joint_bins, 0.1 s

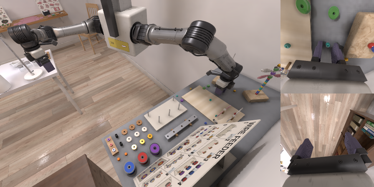R joints 94 21 -72 84 -88 110 -116, 559 -81 1087, 0 0 -100, 0 100 0, 94. L joints 129 61 97 97 72 47 101, -33 727 819, 0 0 -100, -94 33 0, 29. Torso joints 330. Base. Camera 693 727 1450, -50 -48 -72, -61 79 -10

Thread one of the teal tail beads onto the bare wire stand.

128 128 128 128 128 128 128 255 128 128 129 128 128 128 128 77 128 128 128 128
